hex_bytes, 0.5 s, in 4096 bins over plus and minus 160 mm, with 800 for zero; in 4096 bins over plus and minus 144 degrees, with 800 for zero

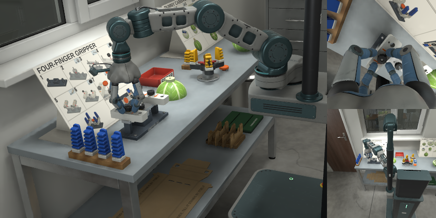R -172 598 1432, 0 100 0, 60 0 80, 38, tips 0 -28 157, 28 0 157, 0 29 157, -29 0 157. Base. Camera 706, -3 40 92, 100 9 0

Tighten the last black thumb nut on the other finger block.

7FE8117FB8017FE4CFC2E800800800800800800800800800800800800800800800
